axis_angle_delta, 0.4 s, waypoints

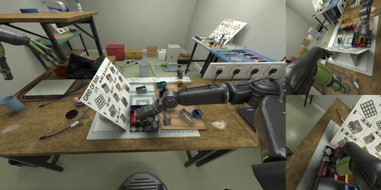R 381 -19 46, -3 4 -100, 13 99 4, 0, tips 15 37 124, 17 52 126, 6 45 64, -10 42 58, -22 41 52. L 397 337 387, 0 0 -100, -69 72 0, 96, tips 15 12 123, 21 -106 124, 4 -106 125, -13 -107 122, -28 -104 102. Base. Camera 105 -1 539, 72 -3 -69, -4 -100 0

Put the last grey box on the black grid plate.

right position: 0.0 -0.5 2.0; gripper: 0.4; thumb: 0.0 -0.4 0.0; index: -0.1 0.9 0.0; middle: 0.0 -0.1 0.7; ring: 0.0 -0.1 0.5; little: 0.0 0.0 0.5
left position: 0.0 0.0 0.0; rotation: -0.66 -0.70 0.29 0.6
base: 0.0 0.0 0.0
